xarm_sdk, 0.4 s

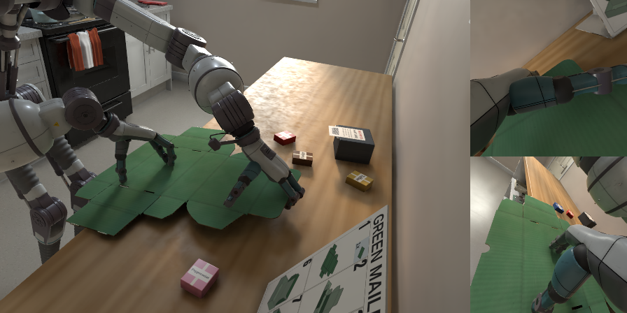R 581 -124 871, 17 2 -99, 49 86 10, 119, tips 22 -9 152, 30 130 154, 6 131 155. L 936 -96 862, 1 5 -100, -100 4 -1, 75, tips 150 -8 72, 33 -102 130, 7 -105 138. Base. Camera 1086 -780 1416, -29 80 -52, 92 38 7
right.set_servo_cartesian([581.2, -123.7, 870.7, 174.2, 7.9, 149.5])
right.set_gripper_position(850)
right.move_thumb(22.1, -9.4, 151.9)
right.move_index(30.4, 129.6, 153.6)
right.move_middle(5.7, 130.8, 154.5)
left.set_servo_cartesian([936.3, -96.3, 862.1, -179.6, 3.0, -92.1])
left.set_gripper_position(535)
left.move_thumb(149.7, -8.3, 71.7)
left.move_index(32.8, -102.4, 130.1)
left.move_middle(7.1, -104.8, 137.5)
base.move(0.0, 0.0, 0.0)

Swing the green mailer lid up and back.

right.set_servo_cartesian([582.3, -124.7, 867.6, 176.7, 4.3, 149.8])
right.set_gripper_position(830)
right.move_thumb(21.8, -7.0, 152.4)
right.move_index(30.3, 129.6, 153.7)
right.move_middle(5.5, 130.5, 154.7)
left.set_servo_cartesian([930.1, -97.1, 895.0, -177.0, 2.6, -92.7])
left.set_gripper_position(529)
left.move_thumb(150.0, -8.3, 71.6)
left.move_index(32.8, -101.0, 130.1)
left.move_middle(7.2, -105.4, 137.5)
base.move(0.1, 0.0, 0.0)
